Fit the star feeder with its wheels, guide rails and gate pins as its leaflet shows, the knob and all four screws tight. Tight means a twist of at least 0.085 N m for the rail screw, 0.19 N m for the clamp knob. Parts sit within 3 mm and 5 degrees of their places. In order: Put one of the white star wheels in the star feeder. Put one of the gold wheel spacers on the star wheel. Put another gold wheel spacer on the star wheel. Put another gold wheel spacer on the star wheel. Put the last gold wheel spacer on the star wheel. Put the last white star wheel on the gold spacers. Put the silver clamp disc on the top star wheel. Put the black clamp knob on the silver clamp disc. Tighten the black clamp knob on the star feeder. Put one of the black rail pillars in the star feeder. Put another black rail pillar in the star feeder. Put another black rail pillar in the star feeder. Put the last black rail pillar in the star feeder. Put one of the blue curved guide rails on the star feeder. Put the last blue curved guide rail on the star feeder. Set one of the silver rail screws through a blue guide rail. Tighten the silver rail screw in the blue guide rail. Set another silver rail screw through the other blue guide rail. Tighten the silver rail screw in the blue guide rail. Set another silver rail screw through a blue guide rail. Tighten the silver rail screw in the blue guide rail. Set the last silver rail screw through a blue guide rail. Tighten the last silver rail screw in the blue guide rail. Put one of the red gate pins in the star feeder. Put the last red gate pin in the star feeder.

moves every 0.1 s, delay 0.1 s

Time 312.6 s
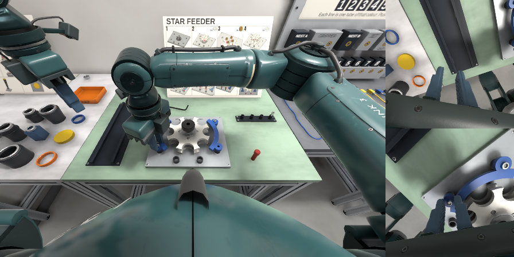C549 R476584308500600500532500595018e550532313 L427556317500600500582500443022e373523269 E500549

R500500500501446500500
R500500500501445500500e500501500
R500500500501445500500
R500499500501445500500
R500500500501445500500
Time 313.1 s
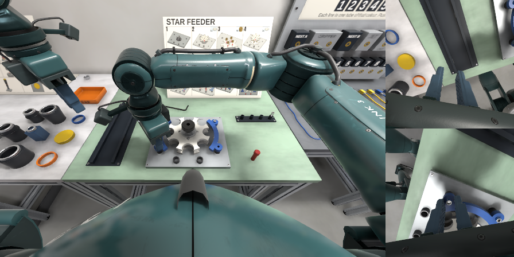C549 R476585308500600500435500576018e550534313 L427556317500600500582500443022e373523269 E500549

R500500500502446500500e500501500
R500500500502450500482
R500500500501469500500
R500500500500489500500
hold
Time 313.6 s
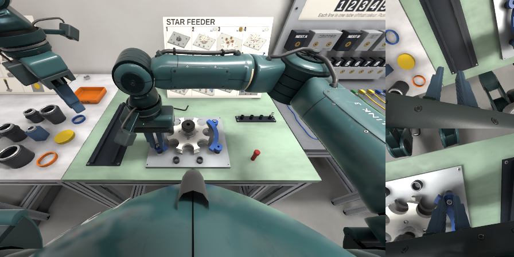C549 R476585308500600500400500496009e550535313 L427556317500600499582500443022e373523269 E500549

hold
hold
R500500500499520500500
R500500500499540500500e501497500
R500500500499547500500
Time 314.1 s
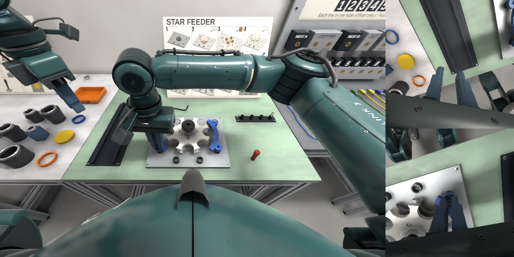C549 R476585308500600500401500516008e550535313 L427556317500600499582500443022e373524269 E500549

R499500500499547500500
R499500500499546500500
R499500500499547500500e501497500
R499500501499548500500
R499500501500547500500
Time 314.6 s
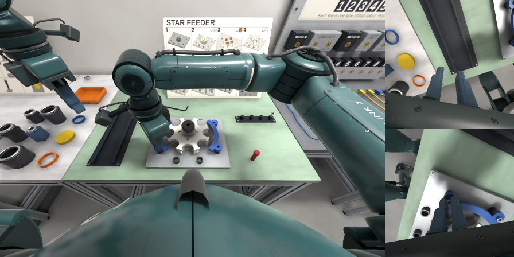C549 R476585308500600500451500587008e550534313 L427557317500600500582500443022e373524269 E500549

R499500501500547501500e501497500
R498500501500546501500
R498500501500540500500
R498500502500533501500
R498500502500523501500
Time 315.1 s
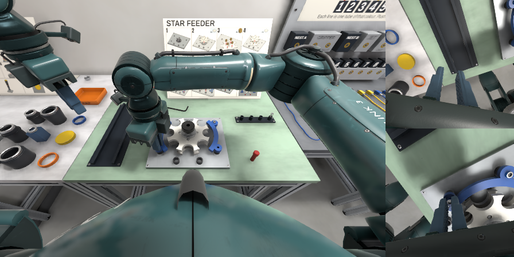C549 R476586308501600500531500595008e549534313 L427557317500600500582500443022e373524269 E500549

R499500502500515501500e500495499
R499500502500511501500
R499500502500510501500
R499500502501510500500
R499500502501511500500
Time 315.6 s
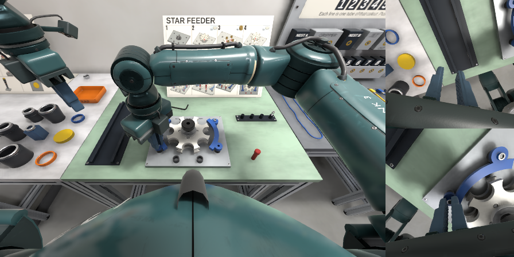C549 R476584308500600500555500583008e550530313 L427555317500600500582500443022e373523269 E500549

R499500502500519501500
R499500502500527501500
R499500502500530500500
R499500502500531500500
R499500502500532501500
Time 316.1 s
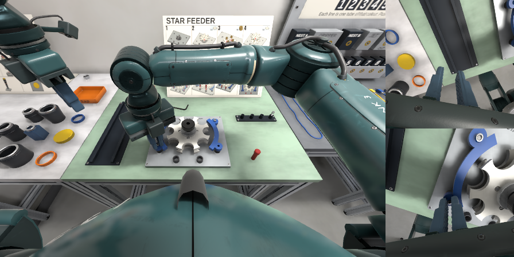C549 R476584308501600500586500552008e550530313 L427555317500600500582500443022e373523269 E500549

R499500502500530501500
R500500500500494500500
hold
hold
hold
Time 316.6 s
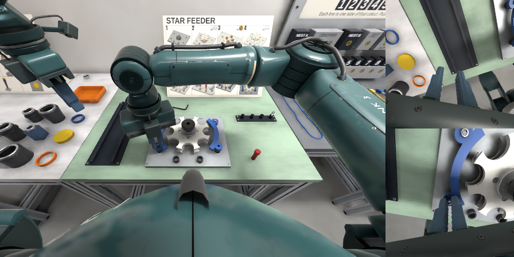C549 R476584308500600500592500540008e550530313 L427555317500600499582499443022e374523269 E500549

hold
R500500501500504500500
R500500502500509500500
R500500502500511500500
R500500502501510500500
R500500501501506500500
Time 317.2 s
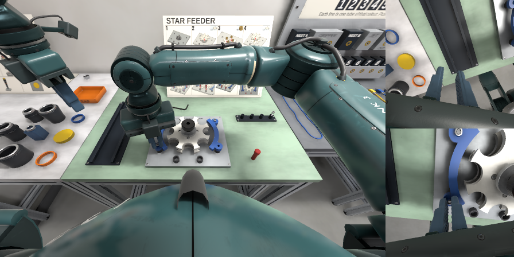C549 R476584308500600499595500530008e550531313 L427555317500600500582500443022e374523269 E500549

hold
hold
R500500501500504500500
R500500501500506500500
R500500501500505500500
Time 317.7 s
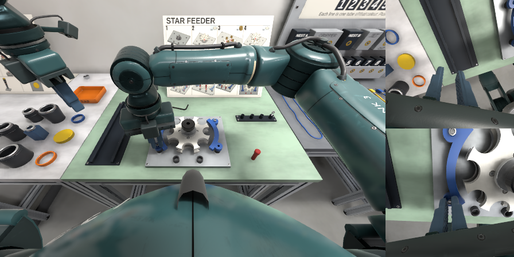C549 R476584308500600500597500524008e550530313 L427555317500600500582500443022e374523269 E500549

hold
hold
R500500501500500500511
hold
hold
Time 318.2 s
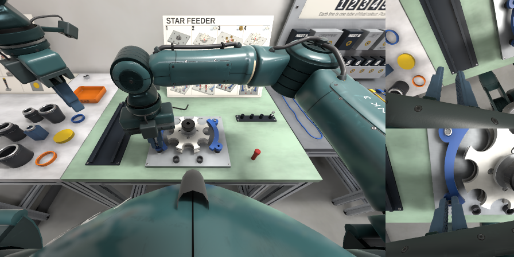C549 R476584308500600500598500520012e550530313 L427555317500600500582500443022e374523269 E500549

hold
R500498500
R500489500
R501478500500500500505
R507468502e507481498
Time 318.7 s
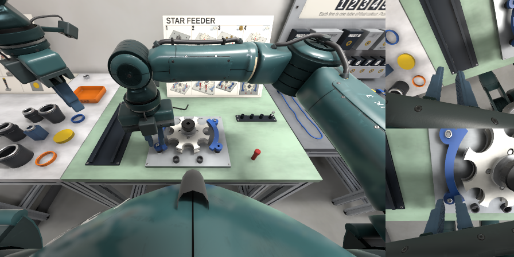C549 R476580308500600500598500520019e550529313 L427555317500600499582499443022e374523269 E500549

R516464506500498500500e515478497
R533476513501495500500
R550490519501493500500
R558498522500492500500
R558501522500492500500
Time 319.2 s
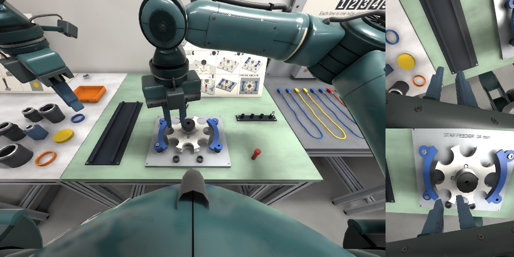C549 R493568314500600501596500527024e564523312 L427555317500600499582499443022e373523269 E500549

R558501522500491500500
R559500523500491499500
R559500523501492499500e546504480
R559500522501492499500e545505477
R559500522500492499500e538505477
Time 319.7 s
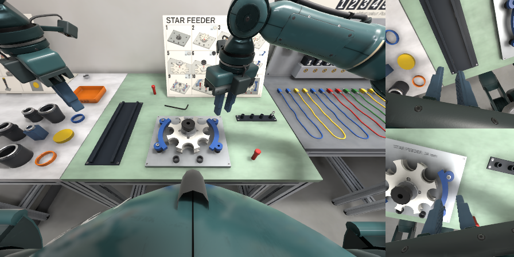C549 R526568326499600501590500543024e593528304 L427555317500600500582499443022e374523269 E500549

R558501523500492499500e534504476
R558500523501492499500
R559500522501492499500
R558501522501492500500
R556503522501492500500
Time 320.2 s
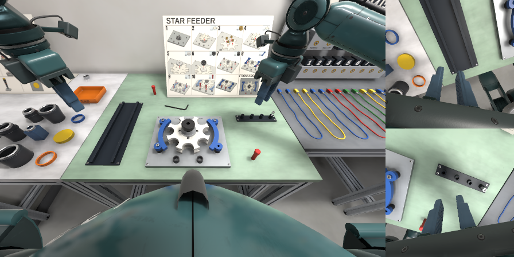C549 R558569338499600500583500556024e611531291 L427555317500600500582499443022e373523269 E500549

R544513517500493499500
R528524511500496499500
R514525507501498499500
R504520502
R500511500
